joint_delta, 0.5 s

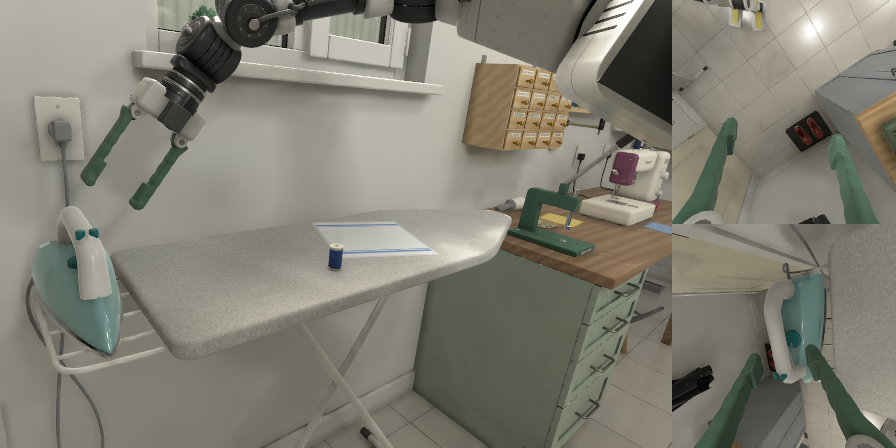R joints -40 138 49 76 -32 24 1, 778 -356 1048, 43 37 -82, -57 -59 -56, 60. L joints -5 136 39 110 -71 33 144, 507 402 1149, 0 0 -100, 0 100 0, 124. Torso joints 452. Camera 405 237 1222, 7 -95 -31, -99 -10 9

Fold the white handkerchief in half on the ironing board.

R592367451641400462476520 L499501501500500500501500
